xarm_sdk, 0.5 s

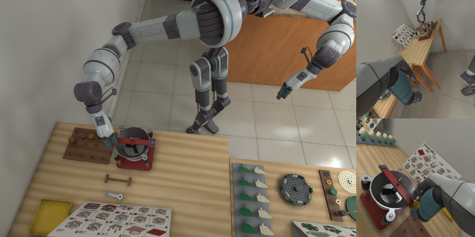R 43 -808 187, -1 -1 -100, 94 -35 0, 25, tips 21 35 153, 34 81 154, 8 80 154. L 414 24 226, -2 -2 -100, 2 100 -2, 23, tips 21 -28 153, 22 -88 154, 9 -54 93. Base. Camera 552 -855 1113, -36 34 -87, 64 77 3
right.set_servo_cartesian([43.4, -808.2, 187.0, -179.9, 0.5, 69.6])
right.set_gripper_position(175)
right.move_thumb(20.8, 35.4, 152.7)
right.move_index(33.8, 80.6, 154.4)
right.move_middle(8.0, 80.2, 153.7)
left.set_servo_cartesian([413.5, 23.7, 225.6, -178.9, -1.3, 178.8])
left.set_gripper_position(165)
left.move_thumb(21.5, -27.9, 153.0)
left.move_index(22.1, -88.5, 154.2)
left.move_middle(8.6, -54.3, 92.9)
base.move(0.0, 0.0, 0.0)

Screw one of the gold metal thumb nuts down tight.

right.set_servo_cartesian([44.4, -809.6, 187.1, -180.1, 0.0, 81.0])
right.set_gripper_position(34)
right.move_thumb(22.3, 45.6, 151.2)
right.move_index(33.3, 72.1, 153.5)
right.move_middle(9.0, 75.5, 154.3)
left.set_servo_cartesian([414.1, 23.4, 225.5, -179.0, -1.3, 178.8])
left.set_gripper_position(166)
left.move_thumb(21.3, -27.6, 153.1)
left.move_index(21.8, -88.5, 154.2)
left.move_middle(8.5, -54.2, 92.6)
